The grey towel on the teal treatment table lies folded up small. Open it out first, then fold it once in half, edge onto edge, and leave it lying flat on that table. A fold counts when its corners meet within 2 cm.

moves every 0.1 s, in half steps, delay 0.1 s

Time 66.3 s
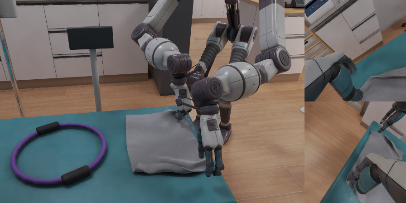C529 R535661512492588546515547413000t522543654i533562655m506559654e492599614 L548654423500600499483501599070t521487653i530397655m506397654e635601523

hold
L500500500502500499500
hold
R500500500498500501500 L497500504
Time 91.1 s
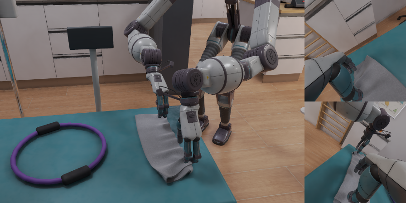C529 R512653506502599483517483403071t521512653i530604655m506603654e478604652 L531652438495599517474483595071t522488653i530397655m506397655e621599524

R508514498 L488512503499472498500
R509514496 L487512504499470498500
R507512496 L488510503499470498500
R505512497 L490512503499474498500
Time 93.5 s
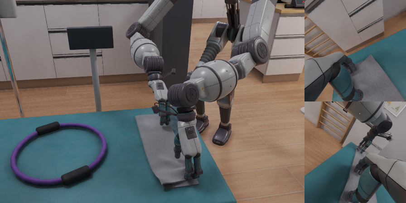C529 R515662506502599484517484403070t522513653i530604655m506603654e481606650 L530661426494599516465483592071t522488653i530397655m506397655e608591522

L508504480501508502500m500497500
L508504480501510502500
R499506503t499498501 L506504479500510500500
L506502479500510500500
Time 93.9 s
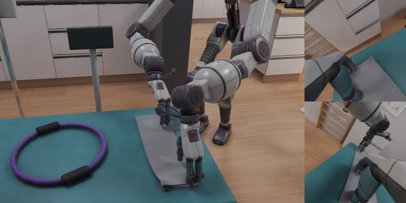C529 R515662506502599484517484403070t522513653i530604655m506603654e481606650 L531661423495599516472483594071t522488653i530397655m506396654e609589520

Rt499498501 L505498482500508500500
Rt499497500 L505490487500506500500
L503470488498506501500
L503454488496506500500i500501500m500501500
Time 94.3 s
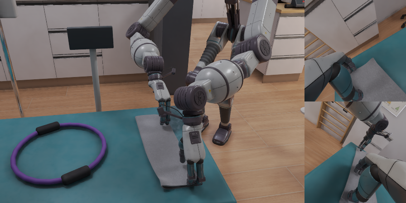C529 R515662506502599484517484403069t521514653i530604655m506603654e481606650 L532659419497599516477483596073t522488653i530394655m506394655e609588518

Rt499497500 L503458488488504497500i500502500m500502500
Rt499496500 L501474488483504497500
L501490493488502497500i500502500
L500498496i500501500m500501500
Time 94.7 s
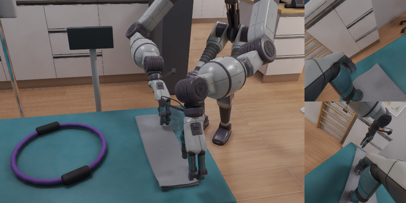C529 R515662506502599484517484403069t521514653i530604655m506603654e481606650 L533651416498600507480493598072t522488653i530396655m506396655e613589518

hold
hold
Rt499495500 L504510513504502509500
L509520527507504519500e554534509
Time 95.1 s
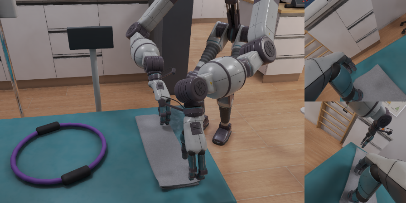C529 R515662506502599484517484403069t521514653i530604655m506603654e481606650 L533651416498600507480493598071t522488653i530397655m506397655e614589518

L515528535508506525500
R498508501 L511526537508506525500
L509526527507504519500
Rt499495500 L505524515505502511500
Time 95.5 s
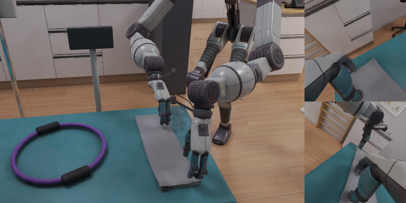C529 R515662506502599484517484403070t521513653i530604655m506603654e481606650 L534656424482598512486485598071t522488653i530397655m506397655e626597521

L501522502
Rt499495500 L498520496
L497510488
Rt499495500 L497504486
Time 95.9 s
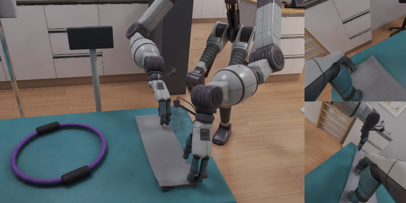C529 R515662505502599484517484403070t521513653i530604655m506603654e481606650 L535660424479597514487483598070t522488653i530397655m506398654e628600523

L498498483
L497490486m500498500
L496472487499498498500
Rt499494499 L493462490496498493500
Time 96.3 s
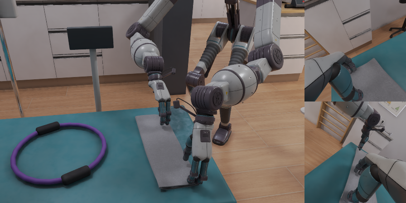C529 R515662505502599484517484403070t521513653i530604655m506603654e481606650 L534659421479597514487483598071t522488653i530397655m506397654e625597521

L488468488495496485500
L483480488494496478500
L482486486492496475500
L485488487491496478500
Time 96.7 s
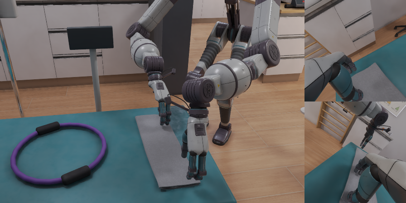C529 R515662505502599484517484403071t521512653i530604655m506603654e481606650 L532652418491599510482489598071t522488653i530397655m506396654e619593519

Rt500495501 L490492494496498487500m500501500
hold
R499506503 L501502497499500498500
L499502498
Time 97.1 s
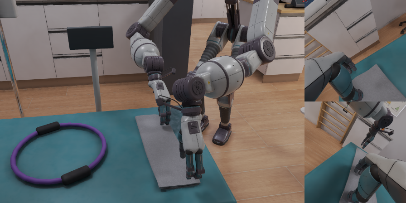C529 R515662505502599484517484403070t521513653i530604655m506603654e481606650 L531651417499600507480493598071t522488653i530397655m506397654e613589518

hold
R499504503 L503496501
R502482504 L520482504
R504458507 L539466507
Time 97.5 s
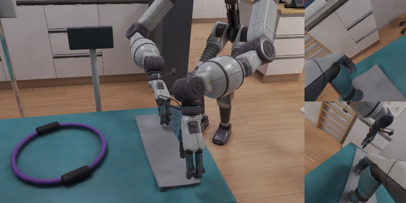C529 R515661506502599484517484403071t521512654i530604655m506603654e481606650 L531650417499600506480494598071t522488653i530397655m506397654e613589518

R513438522502500499500t500498500 L558454514498500501500e577520494
R522434540507500501500t500503500 L570450524
R531440558512500501500t500504500 L578454531497502499500
R533448568514500502500t500504500 L579460535496504497500
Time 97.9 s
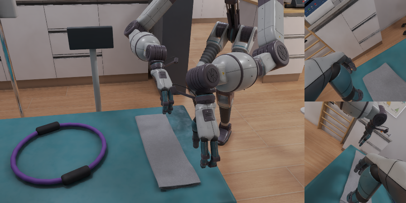C529 R518649512501599486517486402073t521510654i530604655m506603654e478604653 L544640421499600504480496598071t522488653i530397655m506397654e628593517

R535452572514500502500 L580464536496504497500
R535454572514500502500e478482519 L577464534497502499500e593510508
R531460563514500502500 L568468529499502498500
R522468549512500501500 L553474523499502498500
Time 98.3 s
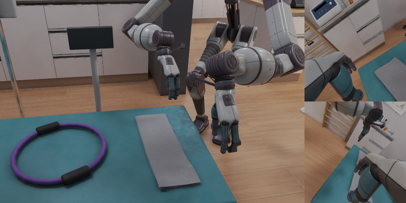C529 R526638528500600496516496401071t521512654i530604655m506603654e474602659 L561632428499600500483500598071t522488653i530397655m506397654e649598519

R513482527 L529488515
R504494509
hold
hold
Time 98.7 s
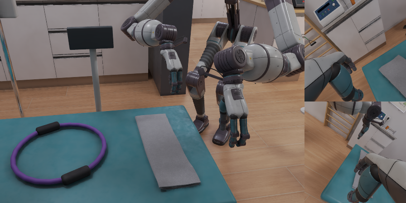C529 R528635533499600499516499401071t521512654i530604655m506603654e473600660 L566630431500600499483501599071t522488653i530397655m506397654e657598520

L475510494503508501500
L448522490504518500500
R500502500502500499500 L426534485505526497500
L413538480504530500500
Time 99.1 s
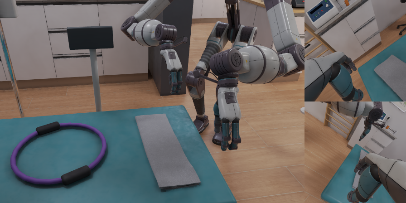C529 R528635533500600500516500401071t521512654i530604655m506603654e473600660 L559633429501600502492498600071t522488653i530397655m506397654e653598520

L406540481505532502500
L406540481504532500500
L406540481504532500500e425476488
R500500500 L406540481504532503500e420470488
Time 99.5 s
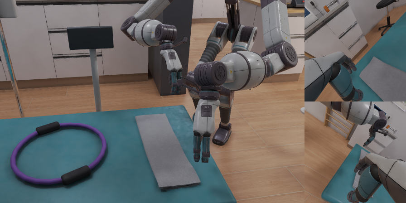C529 R528635533500600500516500401071t521512654i530604655m506603654e473600660 L539642425503600507516493599071t522488653i530397655m506397654e637595517

L413538480504532503500e420468492
L421536483504530503500
L438538483501522502500
L455542484499514503500
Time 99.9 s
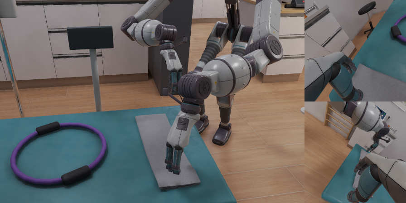C529 R528635533500600500516500401071t521512654i530604655m506603654e473600660 L521650422505599510537489592071t522488653i530397655m506397654e619587515

L472540489498508501500
L488534493498504501500
L496530497
L500528500
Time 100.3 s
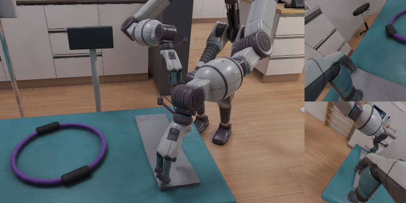C529 R528635533500600500516500401071t521512654i530604655m506603654e473600660 L516658419505599510542489590071t522488653i530397655m506397654e608583516

L502522499
L501514497
L499502498
L501494497m500499500
